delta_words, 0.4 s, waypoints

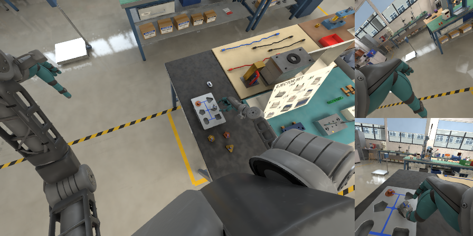R 292 742 330, -51 86 7, -18 -19 97, 26, tips 15 19 124, 16 75 125, 6 43 75, -10 40 66. L -408 356 247, 0 100 0, 59 0 -81, 96, tips 15 12 123, 21 -106 124, 4 -106 125, -13 -107 122. Base. Camera 834, 0 95 31, 100 0 0

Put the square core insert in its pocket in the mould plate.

R right 4 down 1 away 2 tipnear 7 cw 12 tipleft 5 open 1t500500500i500499500m500501500r500499500 L right 0 B500500500
